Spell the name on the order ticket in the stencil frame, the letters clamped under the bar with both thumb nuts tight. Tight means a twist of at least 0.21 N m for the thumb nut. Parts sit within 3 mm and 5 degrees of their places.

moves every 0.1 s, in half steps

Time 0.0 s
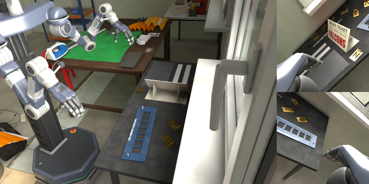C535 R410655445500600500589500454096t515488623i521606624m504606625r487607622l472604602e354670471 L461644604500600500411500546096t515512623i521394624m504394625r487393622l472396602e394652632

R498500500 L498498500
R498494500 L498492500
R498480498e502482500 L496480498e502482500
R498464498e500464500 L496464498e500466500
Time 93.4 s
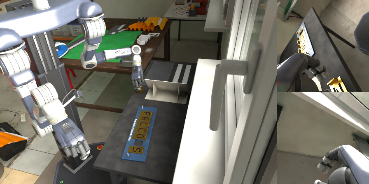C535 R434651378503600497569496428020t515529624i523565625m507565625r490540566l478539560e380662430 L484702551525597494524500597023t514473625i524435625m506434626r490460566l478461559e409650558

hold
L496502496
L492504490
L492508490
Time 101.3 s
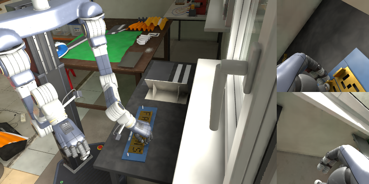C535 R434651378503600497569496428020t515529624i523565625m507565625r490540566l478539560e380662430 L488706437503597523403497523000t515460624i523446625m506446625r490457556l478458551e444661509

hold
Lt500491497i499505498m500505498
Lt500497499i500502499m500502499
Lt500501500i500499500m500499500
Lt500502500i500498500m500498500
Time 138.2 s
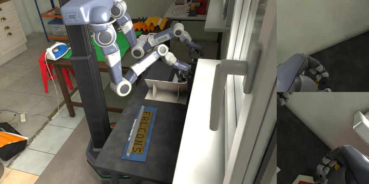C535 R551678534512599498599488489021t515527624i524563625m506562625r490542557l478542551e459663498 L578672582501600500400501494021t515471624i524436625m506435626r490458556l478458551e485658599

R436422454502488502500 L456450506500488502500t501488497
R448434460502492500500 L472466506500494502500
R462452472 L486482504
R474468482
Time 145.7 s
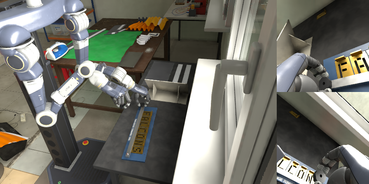C535 R466662456512599497595488472021t515527624i524563625m506563625r490543556l478542551e376663448 L488702506500600500400500499020t515471625i524436625m506435626r490457556l478458551e400663554

L498500500500582500500
L498500500500582500500m500506498
L498500500500582500500
L498500500498584500500
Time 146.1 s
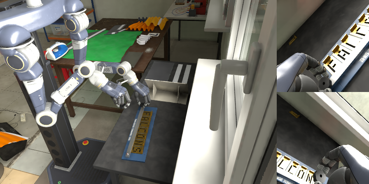C535 R466662456512599497595488472021t515527624i524563625m506563625r490543556l478542551e376663448 L488702506500600500418499557020t515471625i524436625m506435626r490457556l478458551e398663553

L498500500498586500500
L498500500500590500500
L498500500500594500500
L498500500500598500500
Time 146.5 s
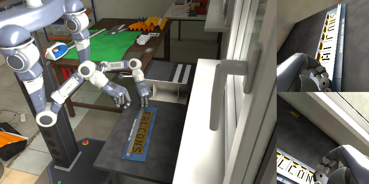C535 R466662456512599497595488472021t515527624i524563625m506563625r490543556l478542551e376663448 L488702506500600500472500596020t515471625i524436625m506435626r490457556l478458551e411663548

L498500500500598500500
L498500500500598500500
L498500500500598500500
L498500500502598500500
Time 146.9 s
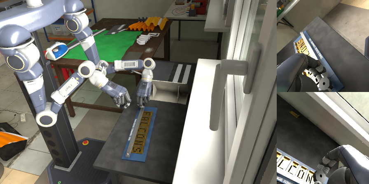C535 R466662456512599497595488472021t515527624i524563625m506563625r490543556l478542551e376663448 L488702506500600499545501589020t515471625i524436625m506436626r490457556l478458551e430660544

L496500500502594500500
L496500500502576502500
L496500500502556502500
L496500500502530500500t498487496
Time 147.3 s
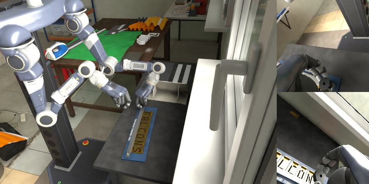C535 R466662456512599497595488472021t515527624i524563625m506563625r490543556l478542551e376663448 L488702506499600499586501550020t515471625i524436625m506436626r490457556l478458551e443654542

hold
L496500500502502500500
hold
Lt500490498i500504499m500504499
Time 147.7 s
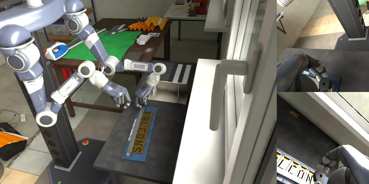C535 R466662456512599497595488472021t515527624i524563625m506563625r490543556l478542551e376663448 L488702506499600500589501546020t514472625i524437625m506436626r490457556l478458551e444653541

Lt500497500i500501500m500501500
Lt500501500i500499500m500499500
L498500500t500502500i500498500m500498500
Lt500503500i500496500m500496500
Lt500504500i500495500m500495500
Lt500510499i500488500m500489499r500500503l501502504
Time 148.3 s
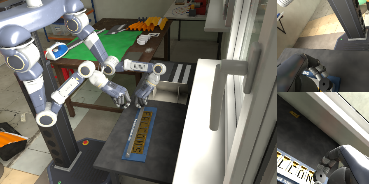C535 R466662456512599497595488472021t515527624i524563625m506563625r490543556l478542551e376663448 L487702506499600500589501546029t514476625i524433625m505432626r490457556l478458551e444653541

Lt501512499i500487500m500488499r500501504l500501503
Lt501509500m501491500r500502507l501502506
Lt501504500r500501504l500500503
Lr500499504l500500503
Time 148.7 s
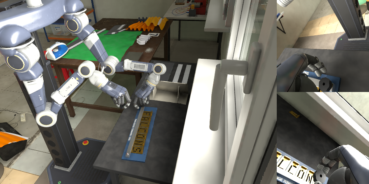C535 R466662456512599497595488472021t515527624i524563625m506563625r490543556l478542551e376663448 L488702506499600501589500546052t515487625i524420625m506420626r490459562l478460556e444653541

Lr500500502l500500502
Lr500500502
hold
L498498500500496500500r500501501l501500501
L500498500500474498500r500501501
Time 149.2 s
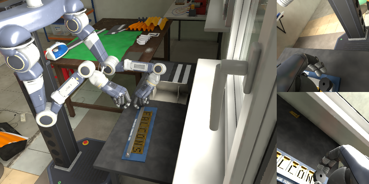C535 R466662456512599497595488472021t515527624i524563625m506563625r490543556l478542551e376663448 L488702506499600501588500547052t515487624i524420625m506420626r490459565l478461559e444653541

L500500500500446498500
L498500500498428500500r500500501
L498500500498418500500
L498500500500414500500
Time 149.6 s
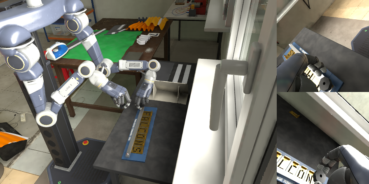C535 R466662456512599497595488472021t515527624i524563625m506563625r490543556l478542551e376663448 L488703506500600500553501585052t515487624i524420625m506420626r490460566l479460559e433659543

L498498500500414500500
L498498500500414498500
L496500500500414498500
L496500500500414500500
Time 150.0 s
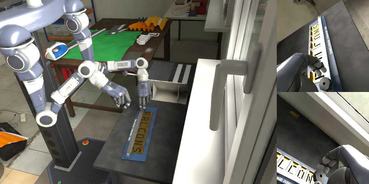C535 R466662456512599497595488472021t515527624i524563625m506563625r490543556l478542551e376663448 L488703506500600500490500599052t515487624i524420625m506420626r490460566l479460559e415663547

L498500500500416500500
L498500500500416500500
L498500500500414500500
L498498498500416498500
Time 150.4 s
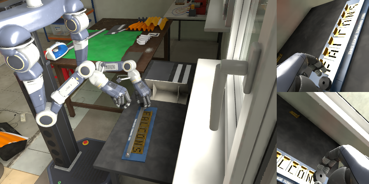C535 R466662456512599497595488472021t515527624i524563625m506563625r490543556l478542551e376663448 L488703506499600500431500572052t515487624i524420625m506420626r490460566l479460559e400663552

L498498498500422498500
L498500498500432500500
Rt503511497 L500500498500442500500
L500500500500462500500
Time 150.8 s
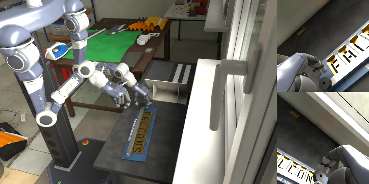C535 R466662456512599497595488472021t516527624i524563625m506563625r490543556l478542551e376663448 L488703506500600500404500528052t515487624i524420625m506420626r490460566l479460559e397663555

hold
hold
Rt500512497
hold
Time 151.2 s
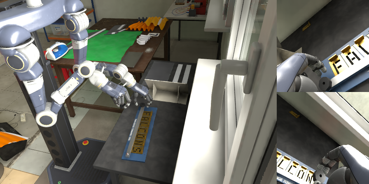C535 R466662456512599497595488472021t517527624i524563625m506562625r490543556l478542551e376663448 L488703506500600500402500522052t515487624i524420625m506420626r490460566l479460559e397663555

L500492498502498500500
L500486496
L504488496
L510494498
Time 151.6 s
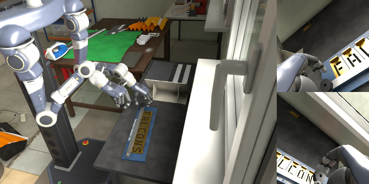C535 R466662456512599497595488472021t516527624i524563625m506562625r490543556l478542551e376663448 L489701505500600501402500521052t515487624i524420625m506420626r490460566l479460559e399663554

L514498506
L518498516
L522498516
L524498510
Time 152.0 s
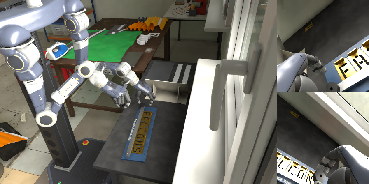C535 R466662456512599497595488472021t516527624i524563625m506562625r490543556l478542551e376663448 L493700507500600501402500521053t515488624i524420625m506420626r490460566l479460559e401663553

L524498500
L524498488t500497500
L518500478t501494500
L510502472t504491500
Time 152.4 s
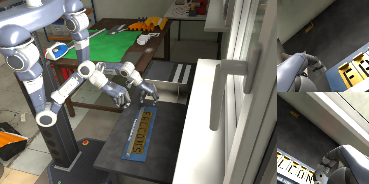C535 R466662456512599497595488472021t516527624i524563625m506562625r490543556l478542551e376663448 L498700506500600501402499521059t509494624i524420625m506420626r490460566l479460559e406664550

L500504468t507489500
L490502468t512487501
Rt500511498 L480500470t518485501
L472500474t523484502
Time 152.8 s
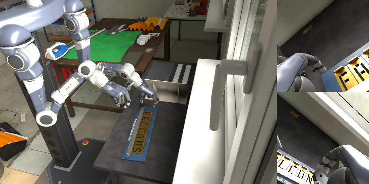C535 R466662457512599497595488472021t516527624i524563625m506562625r490543556l478542551e376663448 L496700503499600502402499522059t500494622i524420625m506420626r490460566l479460559e407664550

L470500484t526482501
L472504502t519482500
L480502518t504495500
L486498528t493506501
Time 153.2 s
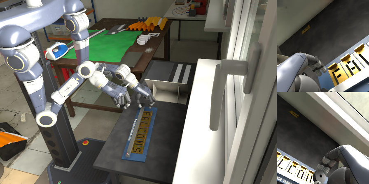C535 R466662455512599497595488472021t516527624i524563625m506562625r490543556l478542551e376664448 L491701502500600501402500521042t525477624i524420625m506420626r490460566l479460559e403663552

L496498528t490509501
L508498524t492508500
L518500518t494505500
L526500510
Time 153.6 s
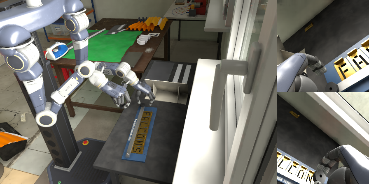C535 R466662456512599497595488472021t516527624i524563625m506562625r490543556l478542551e376663448 L493700507500600501402500521053t515488625i524420625m506420626r490460566l479460559e401663553

L526498500
L524498490
L518498482t501494499
L510498474t504490500
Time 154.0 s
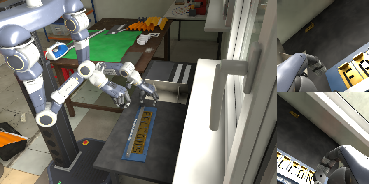C535 R466662456512599497595488472021t516527624i524563625m506562625r490543556l478542551e376663448 L498700506500600501402499521060t508495624i524420625m506420626r490460566l479460559e406664550

L500498468t507488500
L488500466t512487501
L478500470t516487501
Rt500512497 L472498476t522487502
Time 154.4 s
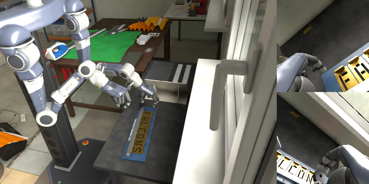C535 R466662457512599497595488472021t516527624i524563625m506562625r490543556l478542551e376663448 L496700503500600502402499521057t498492622i524420625m506420626r490460566l479460559e407664550

L468498484t524486501
L472502500t522485500
L480506516t514489499
L488500526t497504501
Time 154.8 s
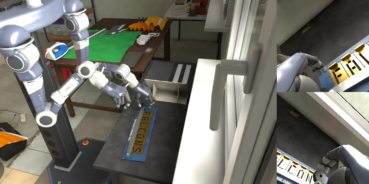C535 R466662455512599497595488472021t515527624i524563625m506562625r490543556l478542551e376664448 L491701502500600501402500521043t525478623i524420625m506420626r490460566l479460559e402663553

L498498528t491508501
L508500524t490508501
L518502520t492505500
L524500510t494502500
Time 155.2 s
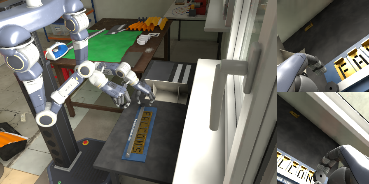C535 R466662456512599497595488472021t515527624i524563625m506562625r490543556l478542551e376663448 L493701508500600501402500521053t516488624i524420625m506420626r490460566l479460559e401663553

L524500498
L522498490t498498500
L516498480t501495500
L510498472t504492500
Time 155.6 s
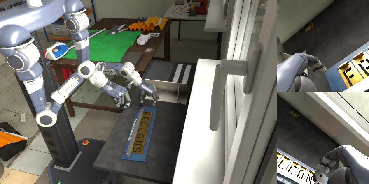C535 R466662456512599497595488472021t515527624i524563625m506562625r490543556l478542551e376663448 L498701507500600501402500521058t507493624i524420625m506420626r490460566l479460559e405664551

L498498468t508491501
L486498466t513490501
L474500470t518491501
L468500476t521492502
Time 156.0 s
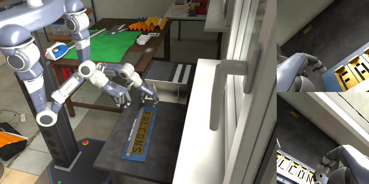C535 R466662457512599497595488472021t515527624i524563625m506562625r490543556l478542551e376663448 L497701503500600502402500521051t497486622i524420625m506420626r490460566l479460559e406664550

L466500484t527494502
L468502494t527493502
L478506510t522493500
L490502522t505500500
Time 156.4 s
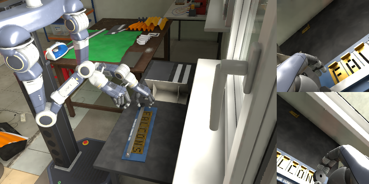C535 R466662455512599497595488472021t515527624i524563625m506562625r490543556l478542551e376664448 L491701502500600501402500521046t525481624i524420625m506420626r490460566l479460559e402663553

L500498528t493505501
L508498526t489505501
L516498518t491504500
L524500508t494502500
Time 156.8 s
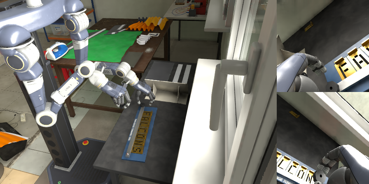C535 R466662456512599497595488472021t515527624i524563625m506562625r490543556l478542551e376663448 L493700508500600501402500521053t517488625i524420625m506420626r490460566l479460559e401663553

L526500498t496500499
L524498488t498498500
L518498480t500494500
L510498470t503491500
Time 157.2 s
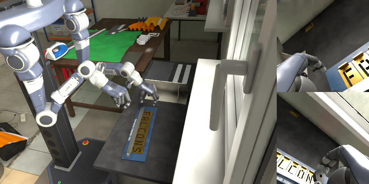C535 R466662456512599497595488472021t515527624i524563625m506562625r490543556l478542551e376663448 L498701507500600501402499521059t507494624i524420625m506420626r490460566l479460559e406664550

L498498468t507489501
L488498466t513488501
L478500470t518489501
L470500476t521489502
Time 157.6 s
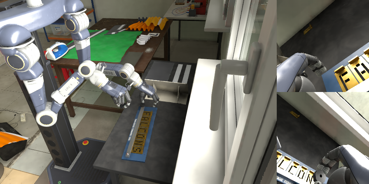C535 R466662457512599497595488472021t515527624i524563625m506562625r490543556l478542551e376663448 L497701503500600502402500521053t497488622i524420625m506420626r490460566l479460559e407664550

L466500482t527491502
L468500492t527490502
L478506510t524490500
L490506524t504500500
